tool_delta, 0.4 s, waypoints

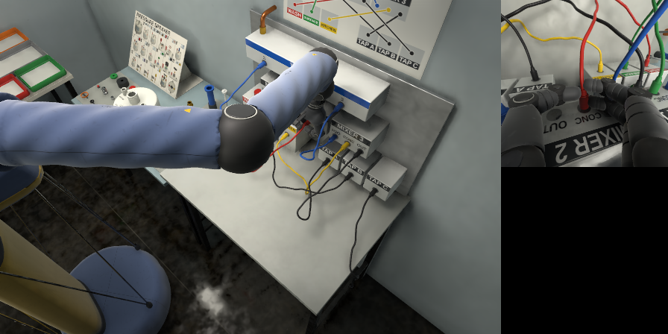R 129 944 874, -11 95 30, -64 -30 70, 5, tips 0 -17 158, 15 7 160, -15 16 160. Base. Camera 1961, -5 80 60, 100 6 0

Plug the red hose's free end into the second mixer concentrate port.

R495502500500500501495t500512494i500491495m500491496 B500500500
